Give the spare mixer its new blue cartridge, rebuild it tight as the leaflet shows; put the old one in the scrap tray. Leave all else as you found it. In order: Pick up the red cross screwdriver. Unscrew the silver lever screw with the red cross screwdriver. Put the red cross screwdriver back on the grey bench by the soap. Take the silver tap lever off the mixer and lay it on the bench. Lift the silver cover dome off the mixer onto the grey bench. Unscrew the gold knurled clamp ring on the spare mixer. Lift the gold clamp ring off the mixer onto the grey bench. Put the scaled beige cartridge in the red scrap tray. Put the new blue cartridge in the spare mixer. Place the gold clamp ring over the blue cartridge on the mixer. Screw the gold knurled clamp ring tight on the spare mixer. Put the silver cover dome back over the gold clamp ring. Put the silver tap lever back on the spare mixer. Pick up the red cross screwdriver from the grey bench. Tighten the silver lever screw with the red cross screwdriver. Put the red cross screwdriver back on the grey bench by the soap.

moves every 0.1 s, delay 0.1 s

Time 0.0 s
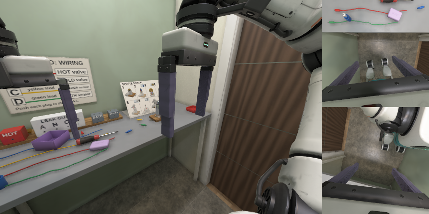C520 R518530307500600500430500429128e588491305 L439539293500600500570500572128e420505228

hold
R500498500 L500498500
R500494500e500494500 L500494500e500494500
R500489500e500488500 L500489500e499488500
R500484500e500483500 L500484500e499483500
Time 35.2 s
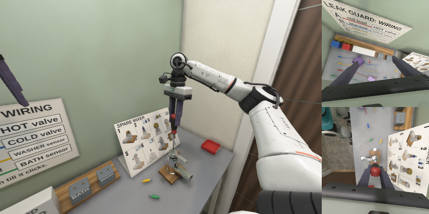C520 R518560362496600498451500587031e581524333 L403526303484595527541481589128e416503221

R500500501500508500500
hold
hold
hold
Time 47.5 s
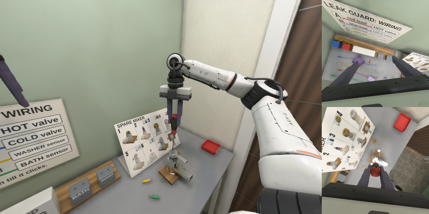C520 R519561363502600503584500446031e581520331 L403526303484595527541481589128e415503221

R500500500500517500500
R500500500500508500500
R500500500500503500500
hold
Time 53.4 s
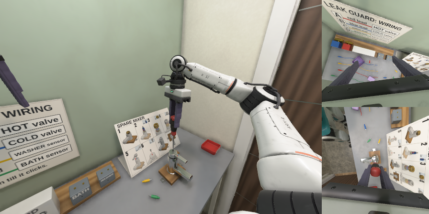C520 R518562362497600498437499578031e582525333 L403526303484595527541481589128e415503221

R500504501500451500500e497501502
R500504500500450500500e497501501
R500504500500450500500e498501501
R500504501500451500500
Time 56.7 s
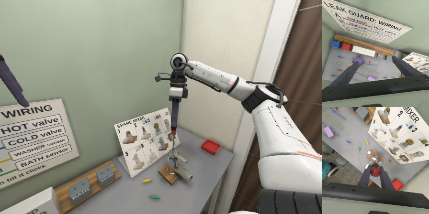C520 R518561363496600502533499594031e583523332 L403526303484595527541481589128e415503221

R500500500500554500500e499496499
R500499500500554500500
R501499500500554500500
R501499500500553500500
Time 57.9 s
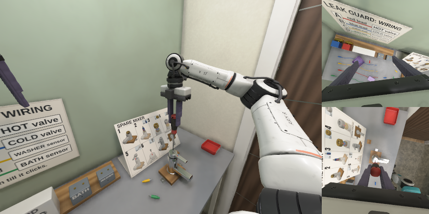C520 R519561363504600503570500428031e580519331 L403526303484595527541481589128e415503221

R500500500
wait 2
R500501500
R500502500
R501503500
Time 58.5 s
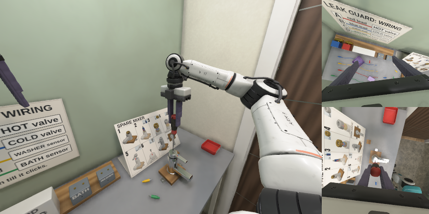C520 R519561363504600503569500428031e581519331 L403526303484595527541481589128e415503221

R501504500500498500500
R500504500500495500500
R500504500500492500500
R500504501500485500500e501500499
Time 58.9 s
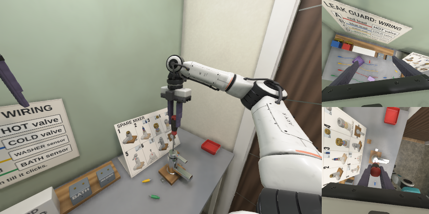C520 R519562363503600503573500431031e581520332 L403526303484595527541481589128e415503221

R500504501499476500500e502500499
R500503501499467500500
R499503500500459500500
R499503500500454500500
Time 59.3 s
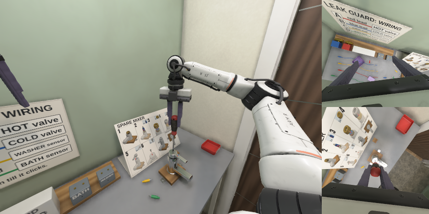C520 R519562363502600504594500467031e582520331 L403526303484595527541481589128e415503221

R500504501500450500500
R500504501499449500500e504504499
R500504501500449500500
R499504500500449500500
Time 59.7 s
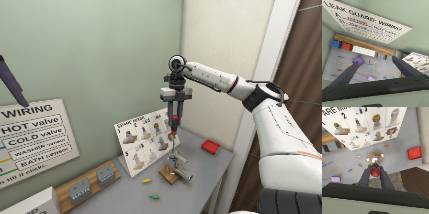C520 R518562363499600504591500540031e583522332 L403526303484595527541481589128e415503221

R499504501500448500500
R500504501500448500500
R500504500500449500500e502502500
R500504500500449500500e501501500
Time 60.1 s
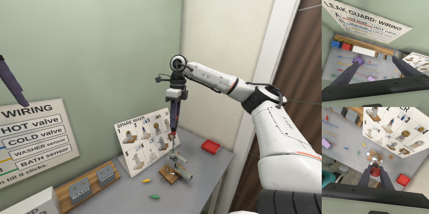C520 R518562363496600502536499593031e583524332 L403526303484595527541481589128e416503221

R500504501500449500500e500502501
R501504501500449500500e499502501
R501504500500448500500
R500504500500448500500
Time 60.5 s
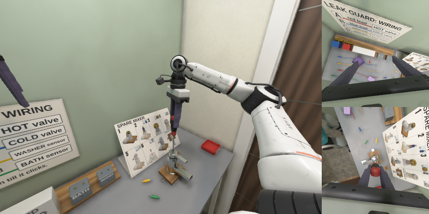C520 R518562362495600499460499592031e583524332 L403526303484595527541481589128e415503221

R500504501500449500500
R500504501500449500500
R501504501500449500500e498499501
R501504501500448500500
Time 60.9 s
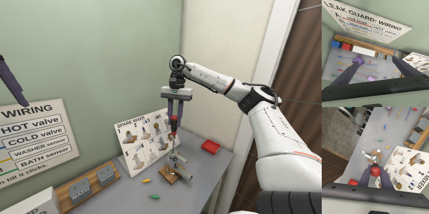C520 R518562362498600496407499536031e581525333 L403526303484595527541481589128e416503221

R501504500500448500500
R500504501500449500500
R500504501500450500500
R500504501500454500500e499499500
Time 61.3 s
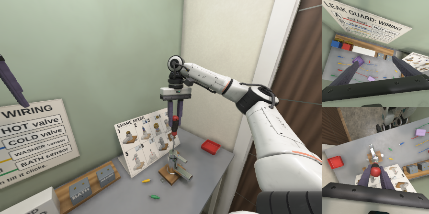C520 R519562362501600496412499452031e579525334 L403526303484595527541481589128e415503221

R500504501500461500500
R500504501500472500500
R500504501500482500500
R500504501500491500500
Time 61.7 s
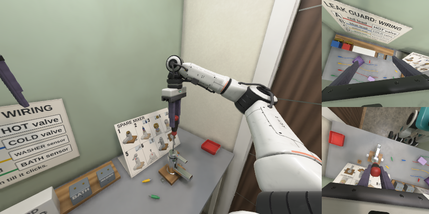C520 R519562362503600497440499420031e579525334 L403526303484595527541481589128e415503221

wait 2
R500503501
R500502501
R501499501500504500500
R501497500500511500500
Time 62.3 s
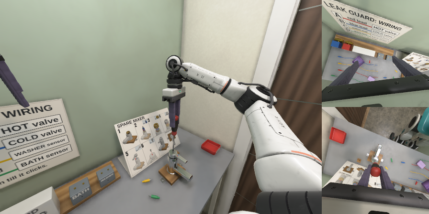C520 R519562362503600497444499417031e578525334 L403526303484595527541481589128e415503221

R500496500501522500500
R499496499501532500500
R499497499500542500500e502497498
R500499500499550500500e503497497
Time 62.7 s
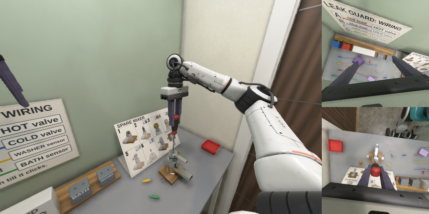C520 R519561362502600496416500446031e579524334 L403526303484595527541481589128e415503221

R499500500500553500500e504499498
R499500500500553500500e504500498
R499500500500553500500e504500498
R499500500500554500500e504501498
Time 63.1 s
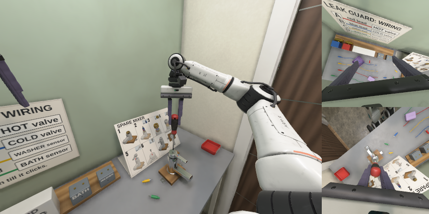C520 R518561362499600496401500514031e580523333 L403526303484595527541481589128e416503221

R499500500500554500500e505500498
R499500501500554501500e504500498
R500500501500554500500e504500498
R500500501500554500500e503499498
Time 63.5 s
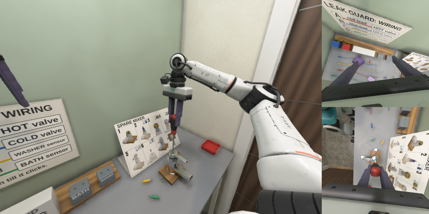C520 R518561362496600498444499583031e582523332 L403526303484595527541481589128e415503221

R500500501500553500500e503498498
R500500500500553500500e502499499
R500500500500554500500e501498499
R501500500500554500500e501497498
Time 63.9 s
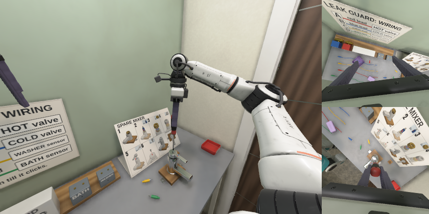C520 R518561363496600502523499597031e583523332 L403526303484595527541481589128e415503221

R501499500500554500500
R501499500500554500500
R501499500500553500500
R500500500500553500500e497494499
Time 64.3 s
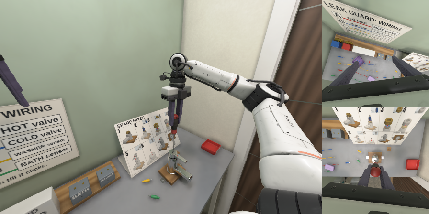C520 R518561363498600504587500548031e583522331 L403526303484595527541481589128e416503221

R500500500500554500500e497492499
R500499500500553500500e497494499
R500500500500548500500e497495499
R501500499500541500500
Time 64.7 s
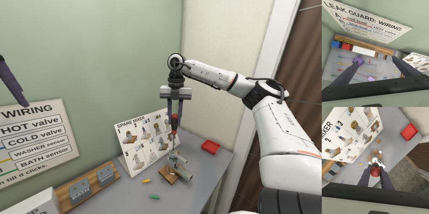C520 R519560363502600504592500461031e581519331 L403526303484595527541481589128e416503221

R501500500500529500500
R501500500500518500500
R500500500500509500500
hold
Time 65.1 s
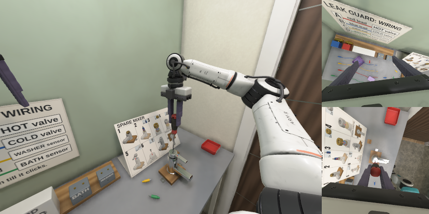C520 R519561363503600503571500429031e581518331 L403526303484595527541481589128e416503221

hold
hold
R500501499
R500503499
R499505500500499500500
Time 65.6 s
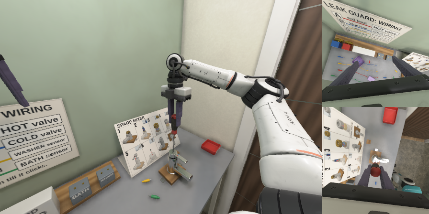C520 R519561363503600503569500428031e581518331 L403526303484595527541481589128e416503221

R499504500500496500500
R499504500500492500500
R499505500499485500500
R499505501499477500500
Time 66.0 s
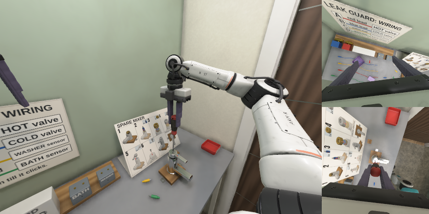C520 R519562363504600504576499435031e581519331 L403526303484595527541481589128e416503221

R500504501499468501500
R500504501499460501500e505504499
R499504500500454501500e505503499
R499504500500450500500
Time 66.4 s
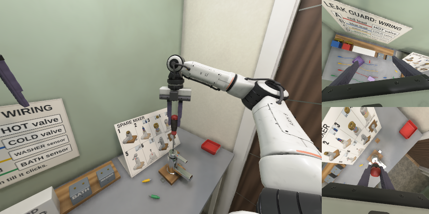C520 R518562363501600505600499491031e582520331 L403526303484595527541481589128e415503221

R499504501499449500500
R499504501499448500500
R499504500499448500500
R500504500500448501500e504504499
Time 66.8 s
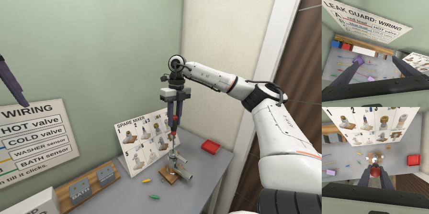C520 R518562363499600504583499556031e582522332 L403526303484595527541481589128e415503221

R500504500499448501500
R500504500499449500500
R500504500500449500500
R500504500500448500500
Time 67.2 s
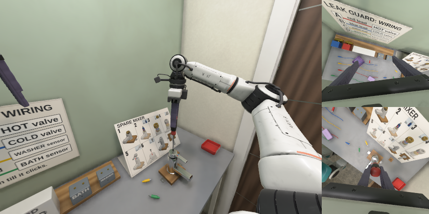C520 R518562363496600501509499600031e583524332 L403526303484595527541481589128e416503221

R500504500499448500500e500501501
R500504500499448500500
R501504500500448500500
R501504500500448500500
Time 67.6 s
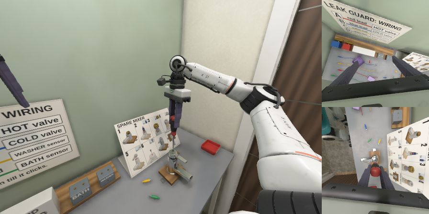C520 R518562362497600498435499576031e582525333 L403526303484595527541481589128e415503221

R501504501499449500500e498501501
R500505501500449500500e498499500
R500505500500448500500e498500501
R500504501500448500500e497502502
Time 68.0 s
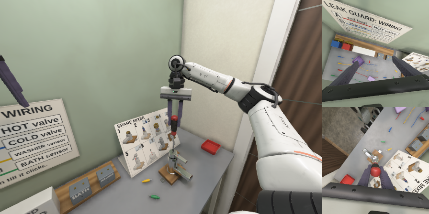C520 R518562362499600496400500508031e580524334 L403526303484595527541481589128e415503221

R500505501499448500500e498502502
R500505501500449500500e499502501
R500505501500454501500
R500505501499461501500
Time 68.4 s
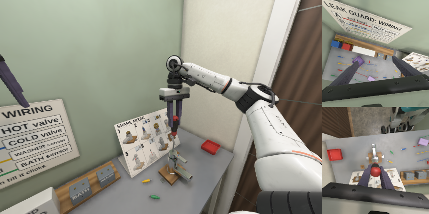C520 R519562362503600497422500438031e579524334 L403526303484595527541481589128e415503221

R500505501499472501500
R499505500500482501500
R499505500500491501500
hold
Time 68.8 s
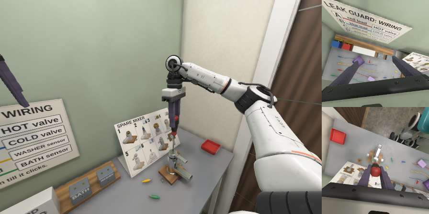C520 R519562362504600498443500418031e578525335 L403526303484595527541481589128e415503221

hold
R500504501
R500503500
R499501500499504501500
R499498500499511500500
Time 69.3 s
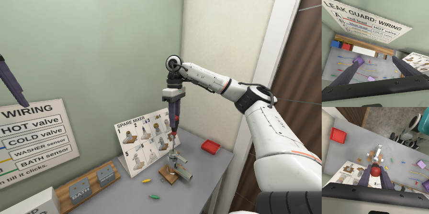C520 R519562362503600498443500418031e579525334 L403526303484595527541481589128e415503221

R499497500499522500500
R500496500500532501500e502496498
R500497500500542500500e503496497
R500499499500550500500e503499498
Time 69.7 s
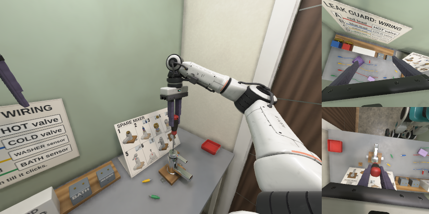C520 R519561362502600496420499440031e579524334 L403526303484595527541481589128e416503221

R499500500500553500500e504500498
R499500500500553500500e505500498
R500500500500553500500e505500498
R500500501500554500500e505500498
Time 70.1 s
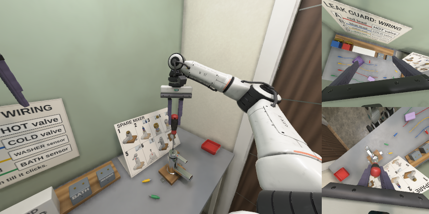C520 R518561362499600496401499514031e580523333 L403526303484595527541482589128e416503221

R499500501500554500500e504500498
R499500500500554500500e504500498
R500500500500554500500e504500498
R500499501500553500500e503499498
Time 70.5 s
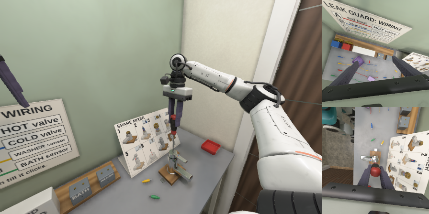C520 R518561362496600498444500583031e582523332 L403526303484595527541481589128e415503221

R500500501500553500500e502499498
R500500501500554500500e502499498
R500499500500554500500e501498499
R500500500500554500500e500497499
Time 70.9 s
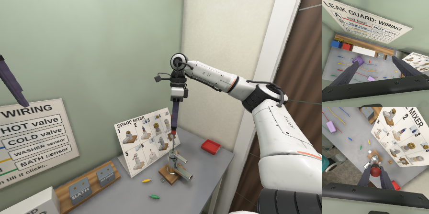C520 R518561363496600502533500594031e583522331 L403526303484595527541482589128e416503221

R500500500500554500500e500496499
R501499500500553500500e499496499
R501499500500553500500e498495499
R501500500500554500500e497495499
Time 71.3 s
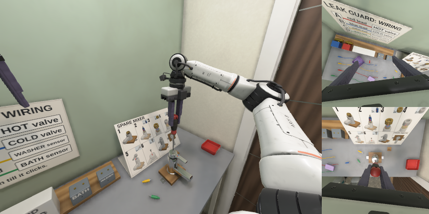C520 R518561363498600504587499549031e583521331 L403526303484595527541481589128e415503221

R501500500500554500500e497495499
R501500500500553500500e497495500
R500499500500548500500e496495500
R500500500500540499500e496495500
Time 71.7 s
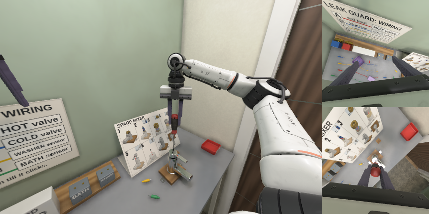C520 R519561363502600504595500469031e582519331 L403526303484595527541482589128e416503221

R500500500500529499500e498497500
R500500499500518500500e500498500
R500499499500509500500
hold
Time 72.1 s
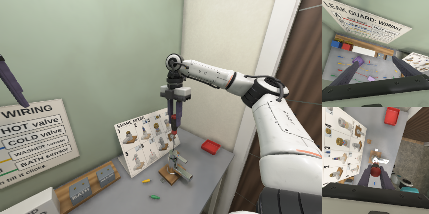C520 R519561363504600503571499430031e581518331 L403526303484595527541481589128e415503221

R500500500
hold
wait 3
R499501501500500501500
R499502501
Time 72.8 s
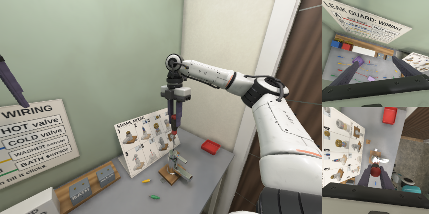C520 R519561363504600502569499428031e581518331 L403526303484595527541481589128e415503221

R500504500500499500500
R500505500500496500500
R499505500500492501500
R499505501499486501500
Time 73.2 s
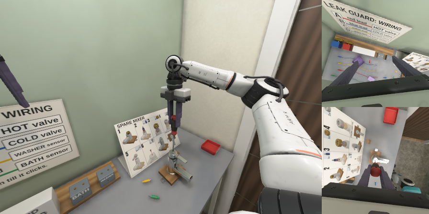C520 R519562363504600503571499430031e581518331 L403526303484595527541481589128e415503221

R499505501499479501500
R499505501499469501500
R499505500500460501500
R499505501500454501500e505505499
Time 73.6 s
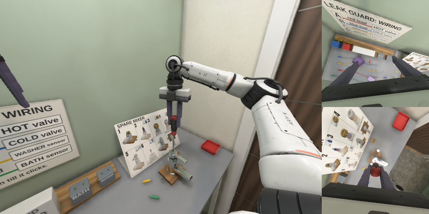C520 R518562363503600504590499457031e581520332 L403526303484595527541481589128e415503221

R499505501499450500500
R499505501499449500500
R500505501499449501500
R500505501499448501500
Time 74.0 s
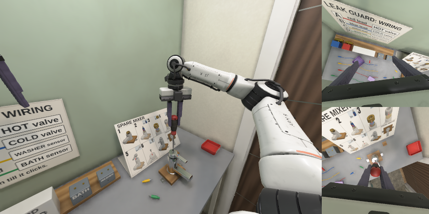C520 R518562363500600504593498538031e582522332 L403526303484595527541481589128e415503221

R500505501500448501500e504504500
R500505500500448500500e503503499
R500505500500448500500e501505500
R500505500500449500500e501505501
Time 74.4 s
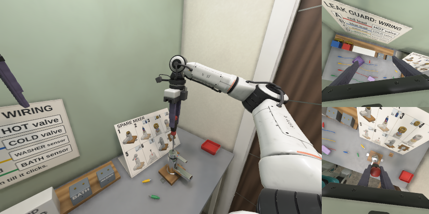C520 R517562363497600503538499593031e583523332 L403526303484595527541481589128e416503222

R500505500499449500500e500503502
R500505501500448500500e500503502
R500505501500448500500e500504501
R500505501500448500500e499503501
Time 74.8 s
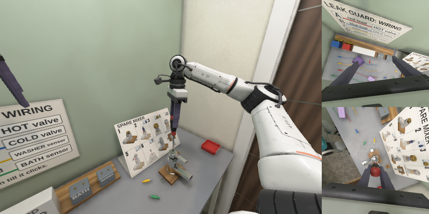C520 R517562362496600499461499592031e582524333 L403526303484595527541481589128e415503221

R500505501500448500500e499503501
R500506501500448501500e499503502
R500506501500449501500e499503502
R500506501500449501500e499503501
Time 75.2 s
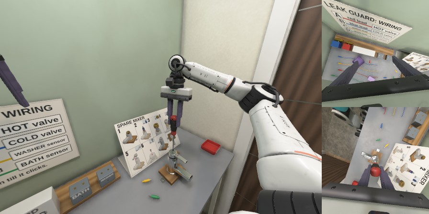C520 R518562362498600497411500546031e581524333 L403526303484595527541481589128e415503221

R500506501500448501500e499503501
R500506502500448501500
R500506502499449501500
R500506502500454501500
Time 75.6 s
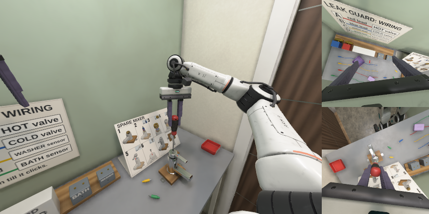C520 R518562362501600496405500469031e579524334 L403526303484595527541481589128e415503222

R499506501500461501500
R499506502500472501500
R499506502500482501500
R499506501500491501500
